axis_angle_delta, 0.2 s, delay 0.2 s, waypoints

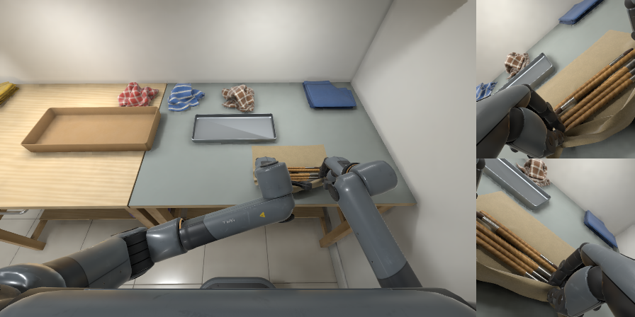R 460 -292 34, 0 0 -100, 100 0 0, 0, tips 18 44 121, 24 57 125, 6 52 123, -14 43 57. L 459 -98 33, 0 0 -100, -100 0 0, 0, tips 17 -44 121, 24 -56 125, 6 -51 123, -14 -43 57. Base. Head 0 54. Camera 123 0 629, 58 0 -81, 0 -100 0

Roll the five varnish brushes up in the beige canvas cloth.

right position: -1.0 0.2 -0.8; rotation: 0.17 -0.97 0.17 0.2; thumb: 0.4 2.8 -1.5; index: -0.2 -2.1 -0.9; middle: 0.0 -1.3 -0.8; ring: 0.0 -0.1 0.1
left position: -1.2 0.0 -0.8; rotation: 0.51 -0.81 0.29 0.2; thumb: 0.4 -2.8 -1.6; index: -0.2 2.2 -1.0; middle: 0.0 1.2 -0.7; ring: 0.0 0.1 0.1
